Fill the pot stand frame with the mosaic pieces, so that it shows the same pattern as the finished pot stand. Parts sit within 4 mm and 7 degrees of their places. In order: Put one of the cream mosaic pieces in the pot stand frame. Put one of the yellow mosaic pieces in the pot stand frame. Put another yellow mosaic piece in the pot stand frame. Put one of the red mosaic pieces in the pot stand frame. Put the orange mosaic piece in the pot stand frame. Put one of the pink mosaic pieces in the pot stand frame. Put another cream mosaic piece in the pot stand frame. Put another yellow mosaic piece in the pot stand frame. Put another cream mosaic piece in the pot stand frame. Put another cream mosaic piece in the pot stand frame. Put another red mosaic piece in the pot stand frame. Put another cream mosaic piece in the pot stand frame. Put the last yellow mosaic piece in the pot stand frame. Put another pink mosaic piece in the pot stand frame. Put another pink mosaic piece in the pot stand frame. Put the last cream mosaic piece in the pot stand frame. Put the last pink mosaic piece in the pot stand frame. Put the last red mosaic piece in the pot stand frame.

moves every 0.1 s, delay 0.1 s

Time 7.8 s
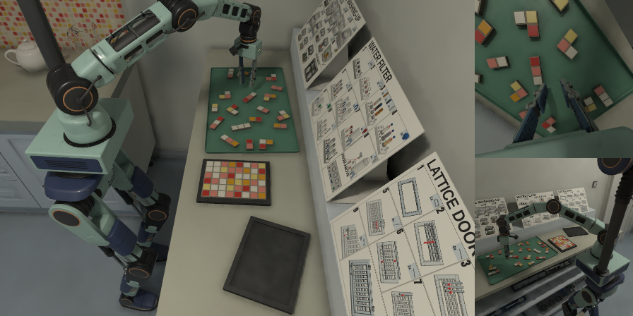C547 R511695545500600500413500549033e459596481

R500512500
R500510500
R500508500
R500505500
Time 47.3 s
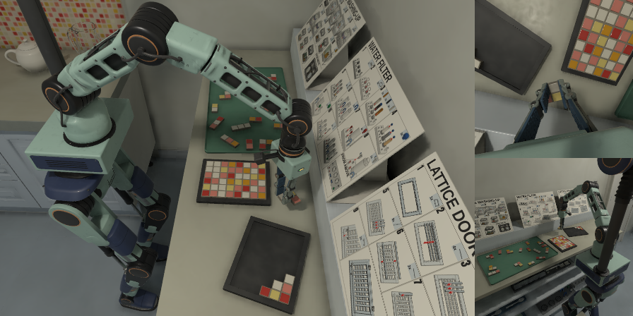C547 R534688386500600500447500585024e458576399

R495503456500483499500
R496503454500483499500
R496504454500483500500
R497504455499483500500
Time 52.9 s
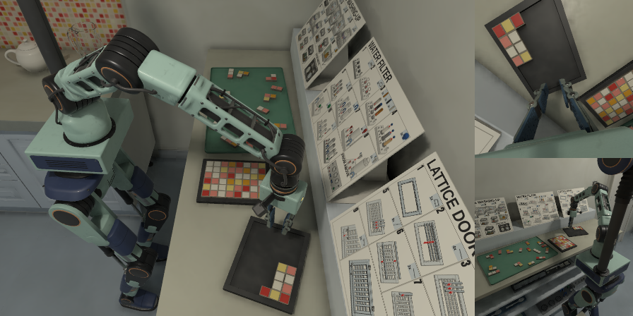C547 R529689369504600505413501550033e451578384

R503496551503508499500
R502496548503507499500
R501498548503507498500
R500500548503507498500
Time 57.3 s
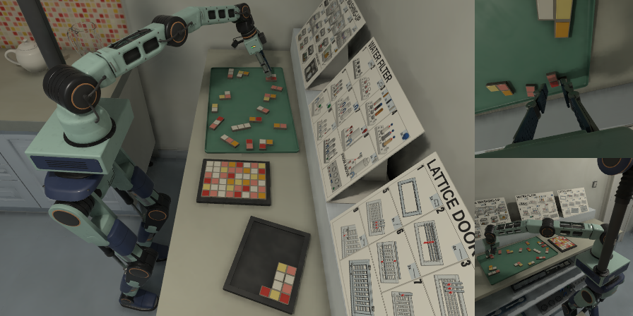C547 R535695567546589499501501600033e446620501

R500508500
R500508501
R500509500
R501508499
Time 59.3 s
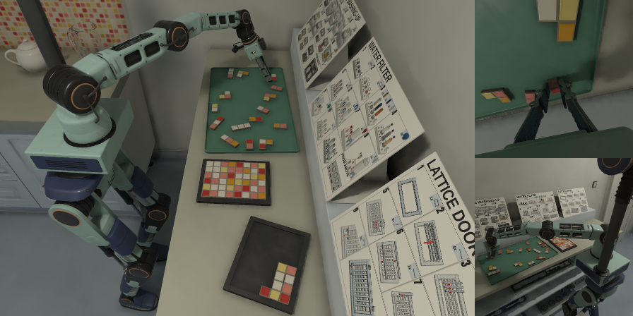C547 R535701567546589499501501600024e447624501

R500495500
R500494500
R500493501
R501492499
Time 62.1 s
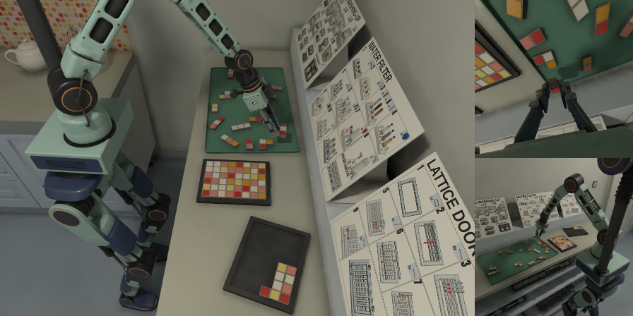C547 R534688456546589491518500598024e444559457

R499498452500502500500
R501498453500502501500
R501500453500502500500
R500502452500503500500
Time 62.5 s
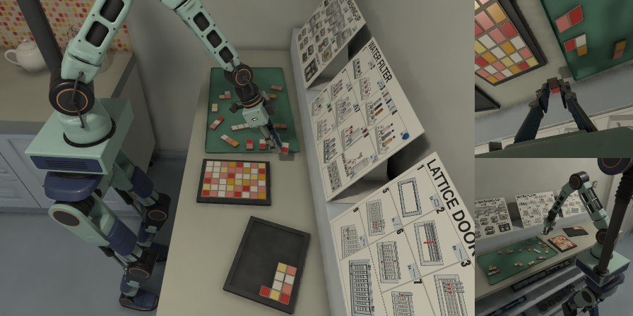C547 R533687435545589490521501598024e446557444

R500501451
R500500451500502500500
R500500451500502500500
R501500452500502500500
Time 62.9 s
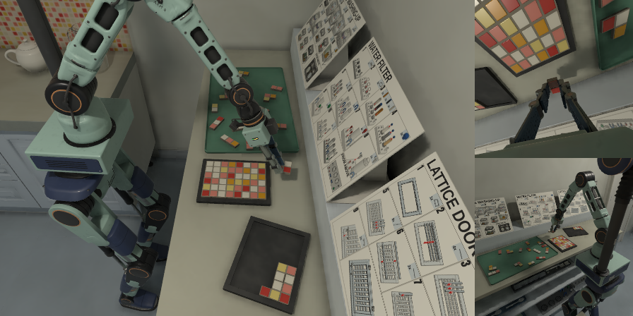C547 R533688416545589489524500597024e447557433

R500500452500502500500
R499500451500503500500
R498502449500503499500
R497504448500502499500
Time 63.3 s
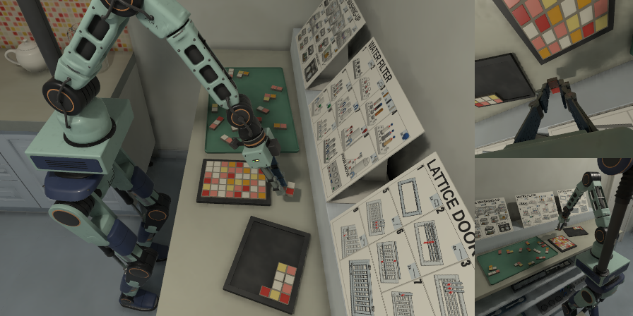C547 R533688395544589487527500596024e447558417

R498505450500502500500
R499505452500502500500
R501506454500502499500
R500506455500502499500
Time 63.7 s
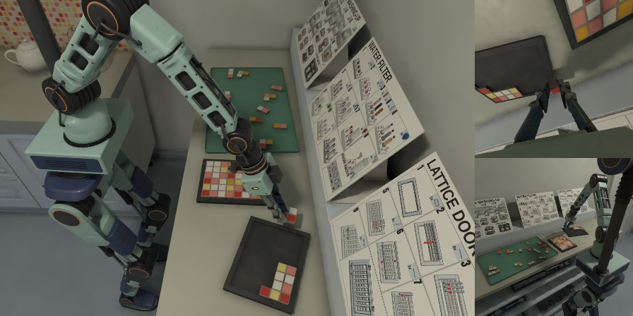C547 R532690374544589486530500595024e445562401

R500506457500502500500
R500506460500502500500
R500507467500502500500
R500507474e497512482
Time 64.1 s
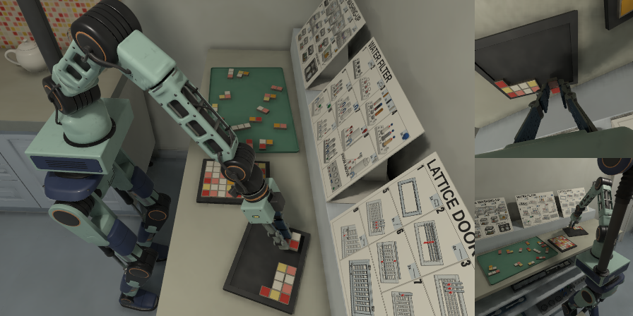C547 R532693354543589485533500594024e443569385

R500507485499501499500
R500506492
R500504497
hold
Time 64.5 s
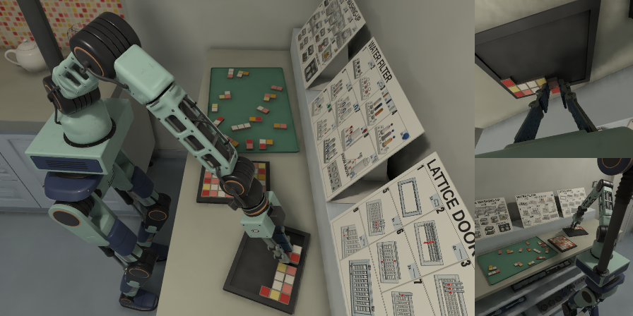C547 R532696349544588484534500594024e443572382

hold
hold
R499500500
R499501500
R499502500
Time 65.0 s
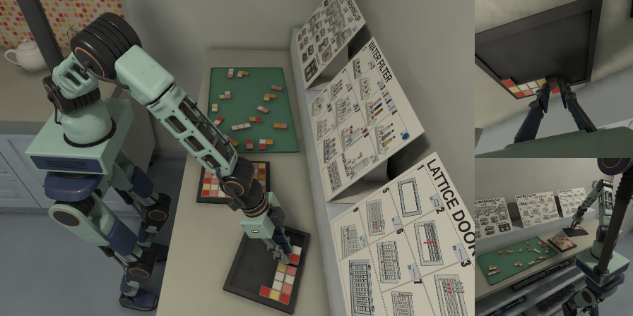C547 R532696349544588484534500594024e443572382

R499503500
R499504500
R500504500
R500503500500500501500
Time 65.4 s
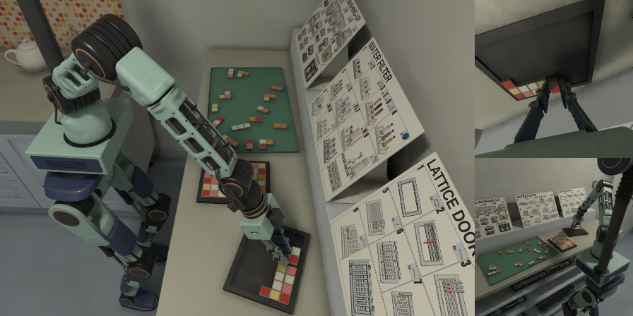C547 R532698349544588484534500594024e444573382

R500503500
hold
hold
R500500499
hold
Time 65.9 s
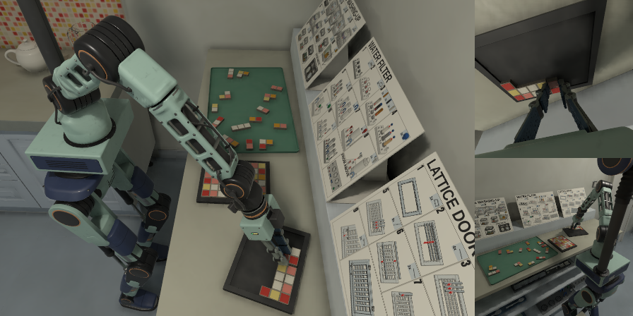C547 R532699349543589484534501594024e444573382

R501500499
R501500499
hold
hold
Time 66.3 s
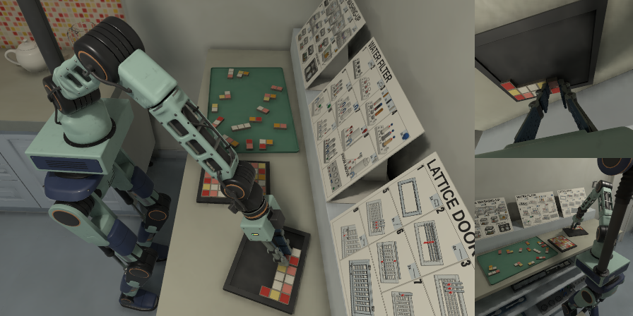C547 R532698349543589484534501594024e444573382

R500500500500500500515
R500500500500500500507
hold
hold
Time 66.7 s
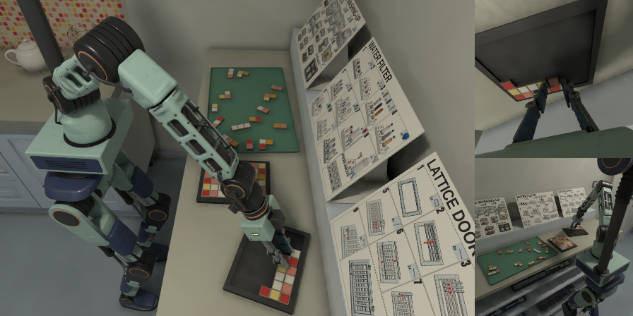C547 R532698349543589484534501594030e444573382

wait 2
R500499500
R500498499
R500496499
R500494500
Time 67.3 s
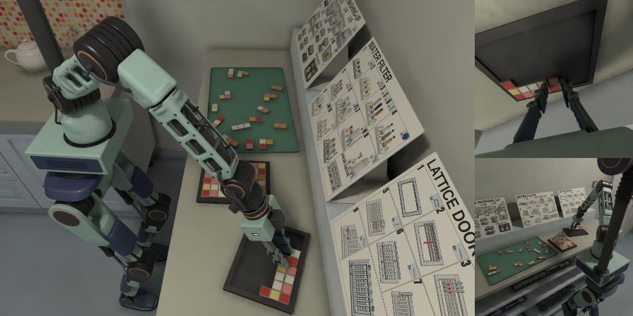C547 R532698349543589484534501594031e444573381

R500493501
R500493502
R500490508
R501486517501499501500
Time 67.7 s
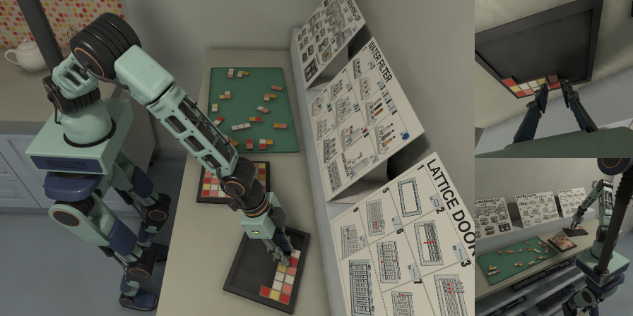C547 R532695349543589484534501594031e443570383

R502485529501498503500e498488513
R503488539501498504500
R503492546501498505500
R504493548502497505500
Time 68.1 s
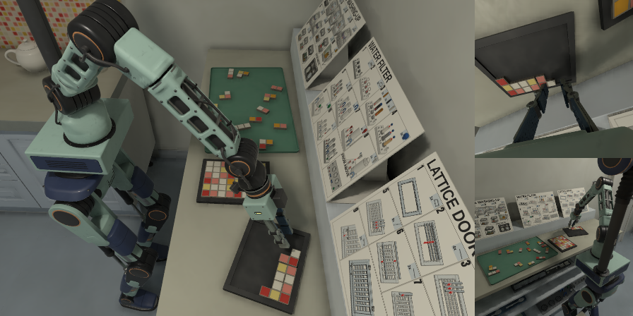C547 R533690361541590486532501595031e443566388

R504494548502497505500
R505494547502497505504
R505495548501497505500
R505496550501497505500
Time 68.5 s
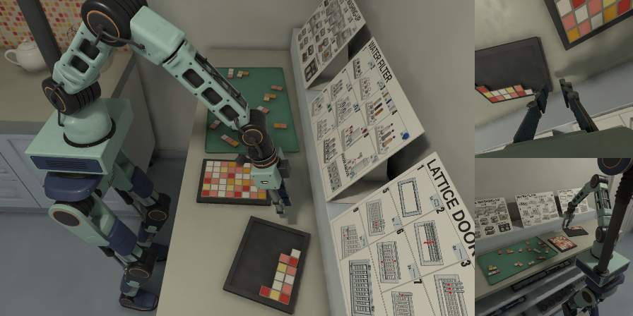C547 R535686384534594490527500596034e447562402

R503498549502497505497
R502498547502498505500
R502499546501498505500
R503499548501497505500
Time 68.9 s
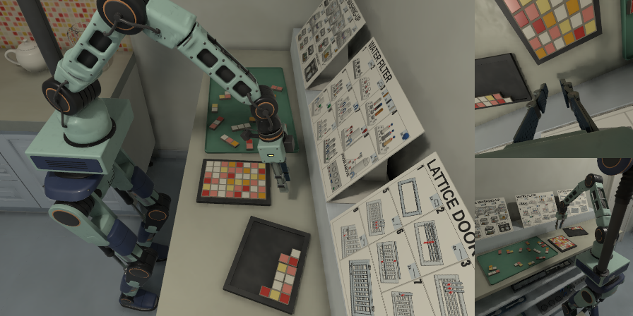C547 R536685405527596493524500597032e450562412

R503500551501497505500e510505516
R502500552501497505500
R504501553502497505504
R505502551502497505500
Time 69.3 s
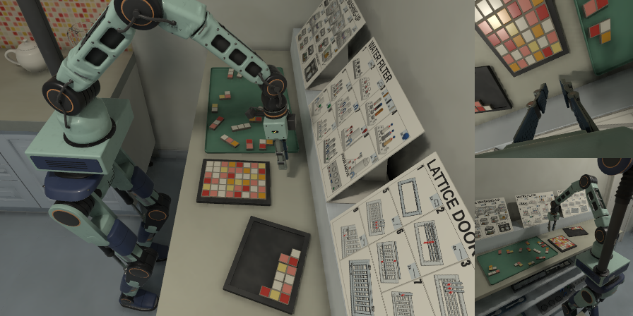C547 R537685425521598495520501598032e454564417

R505504551501497505500
R505505549501497505497
R505505550501497505500
R505505549501497504500
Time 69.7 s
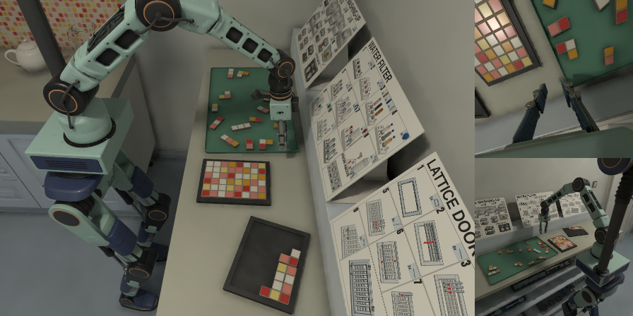C547 R540687450512599497515501599033e462571429

R504505549501497504500
R503505548501497505500
R503507546501498504500
R503508541500498503500
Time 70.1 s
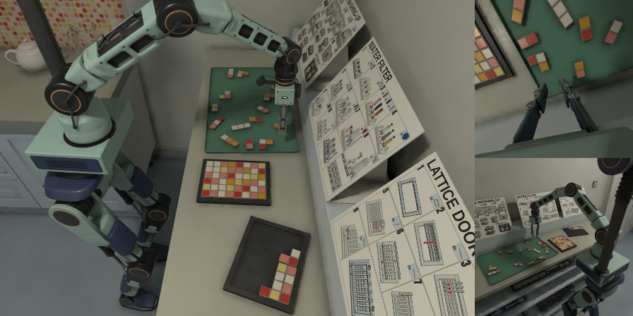C547 R542689471505600499511501599033e468581440

R502508533500498503500
R502509526501498502500
R501509515501499501500
R499507509
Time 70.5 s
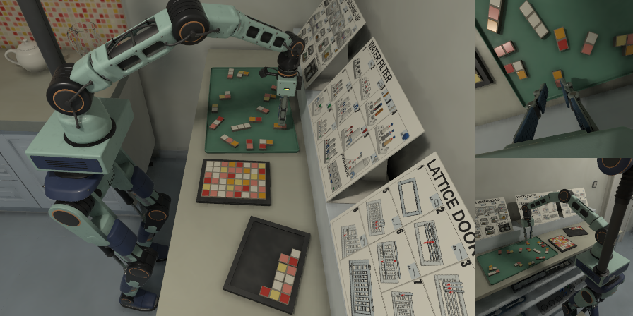C547 R543693484500600499508501600033e471589447

R500504504
hold
hold
hold
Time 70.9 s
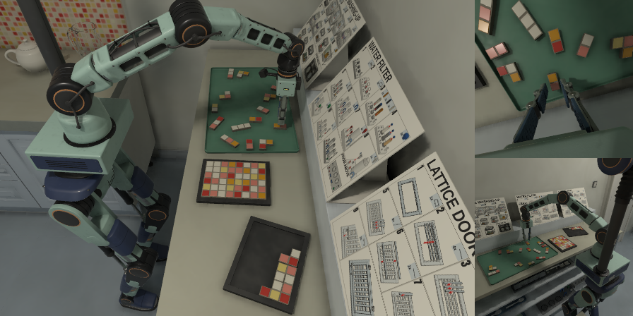C547 R543694486500600499508501600033e471590448

R500503500
R500507500
R499510500
R499511500
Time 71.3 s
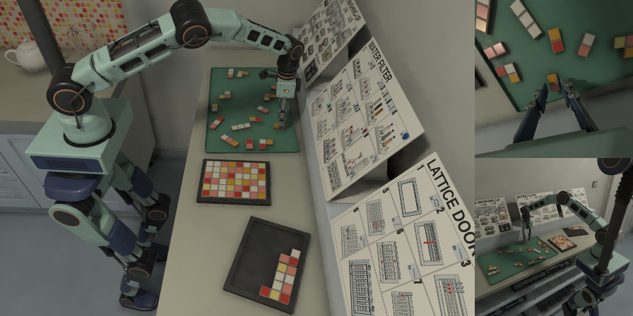C547 R542697486500600499508501600033e472591448

R500511500
R501510500
R500507500
R499505500
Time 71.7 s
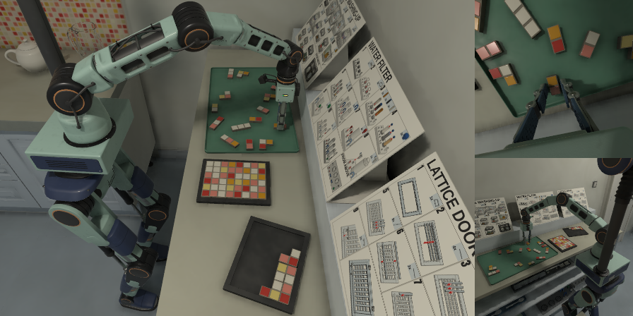C547 R543701486500600499508501600033e472593448

hold
hold
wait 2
R500499499500500500485
hold
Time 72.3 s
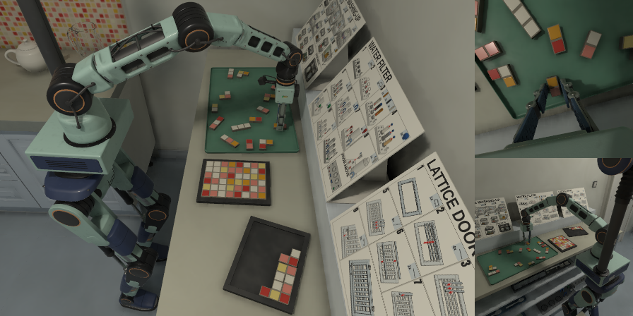C547 R542702486500600499508501600033e472593448

hold
hold
hold
R500500500500500500493
R500500500500500500504
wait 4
R500499500
R500497500
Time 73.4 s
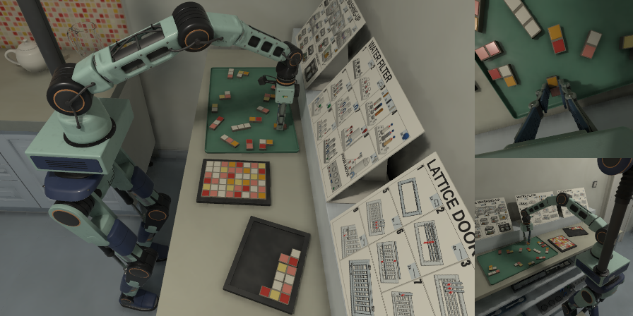C547 R542701486500600499508501600024e472593448

R500496500
R499495500
R499494500
R500492499500501500500
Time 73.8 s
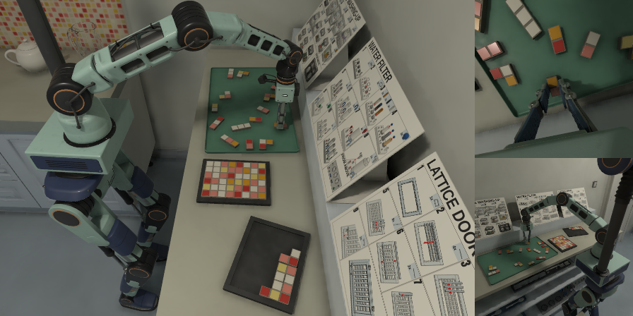C547 R542700486501600499508501600024e472591448

R500488494500503500500
R500484486500506501500
R500484475500511501500e497487483
R501487467500514500500
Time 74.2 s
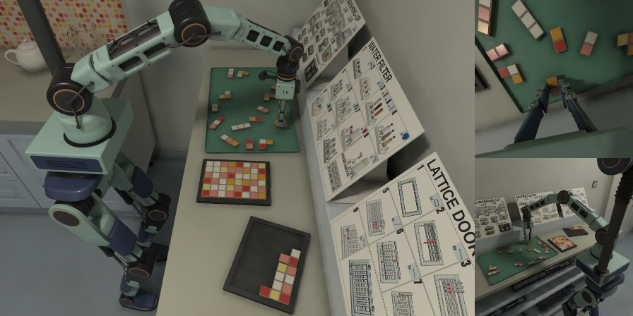C547 R542694481500600499515501599024e470587444

R501490462500516500500
R500492460500517500500
R502494458500517501500
R504496459500517501500
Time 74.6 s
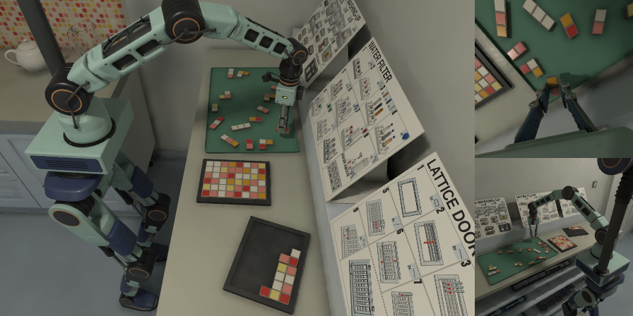C547 R542690464500600500539500592024e468581436

R504497460499518500500
R502497459499518500500
R501497459500517500500
R502498459500517500500
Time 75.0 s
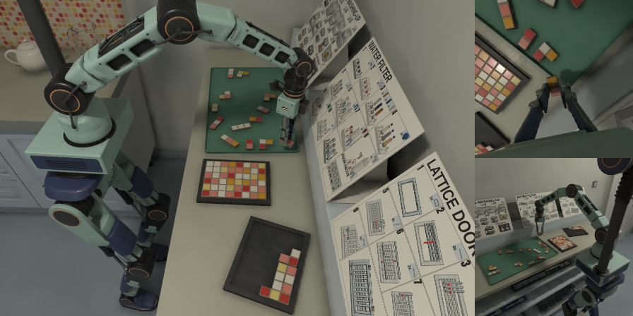C547 R543689449500600499559501580024e467579431

R502499459500518500500
R502499458499518500500
R500500458499517500500
R499500457500517500500
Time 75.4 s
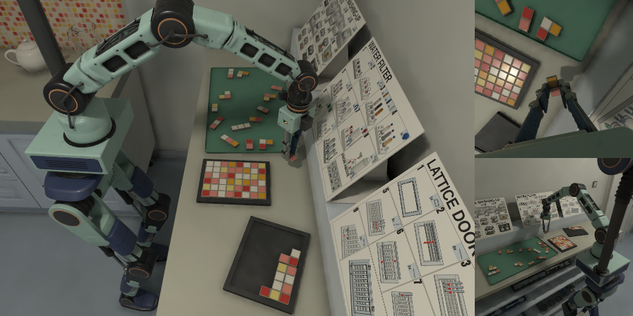C547 R544688428500600499581501559024e466578422

R499501458500518500500
R500501459500518500500e499503482
R499502461500517500500
R499502460499517500500
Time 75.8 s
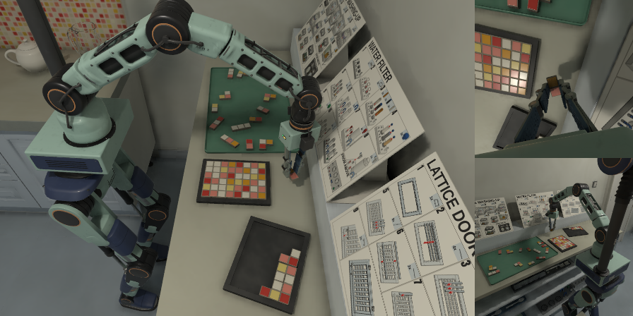C547 R544688412499600500592501539024e466578417

R500502461499517499500
R501503460500518499500
R502504460500518500500
R503505460500517500500
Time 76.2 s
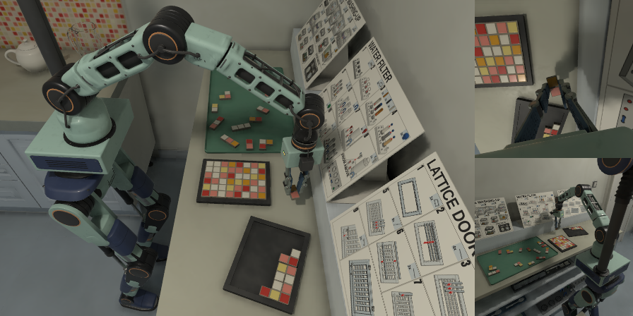C547 R543690392500600500600500509024e466582409

R503505459499517500500
R502506459499517500500
R501507462500516500500
R500508465500515499500
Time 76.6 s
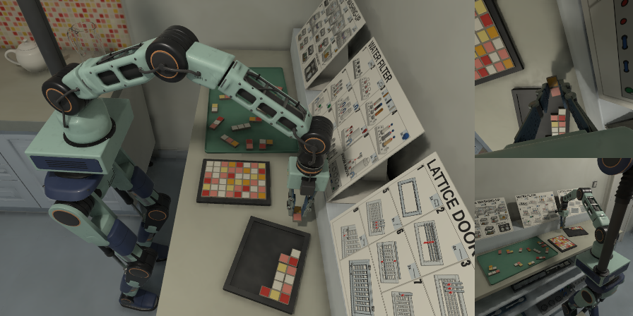C547 R544692377499600500599501487024e468588404

R500508471499512499500
R500508478499509499500
R500508487500505500500
R500507493500503500500
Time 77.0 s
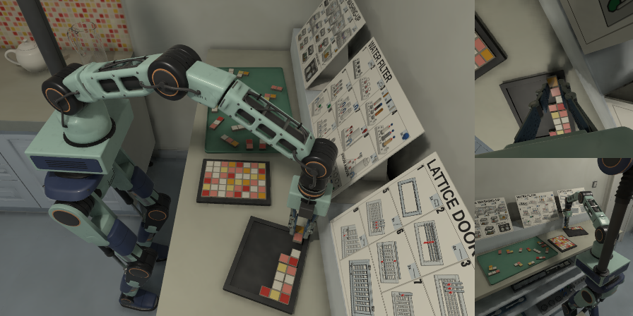C547 R544696363500600500595500467024e469596397

R500505497
hold
hold
hold
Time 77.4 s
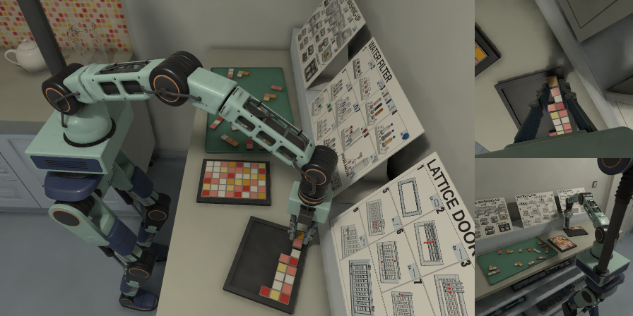C547 R544697362500600500594500466024e469597397

R501500499
R501501499
R500502500
R500503500
R500503500
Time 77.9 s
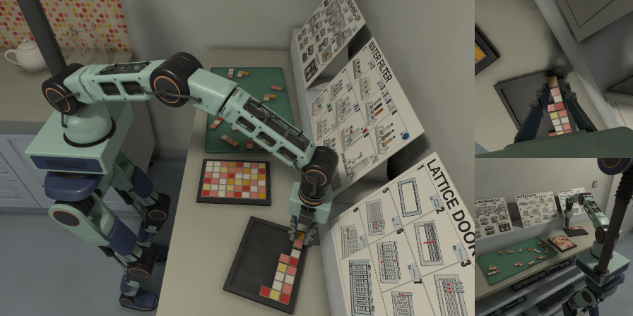C547 R544698362500600500594500466024e469598397

R500503500
R500503500
R500502499
hold
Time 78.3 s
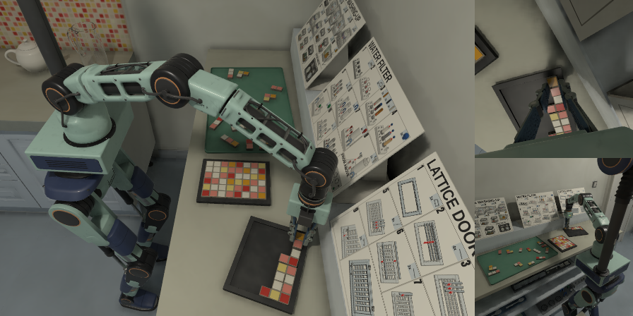C547 R544699362500600500594500466024e470598397

R500500498
hold
R500500499
R500499499
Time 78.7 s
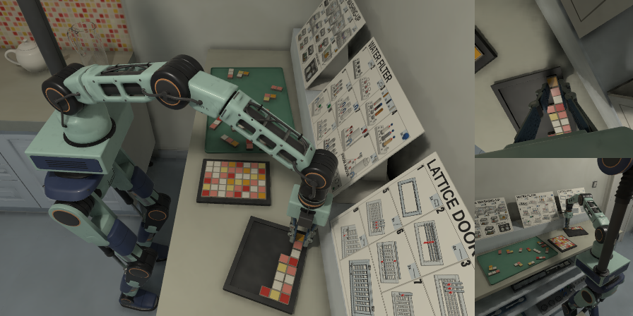C547 R544699361500600500594500466024e470599396

hold
hold
hold
hold
R499500501
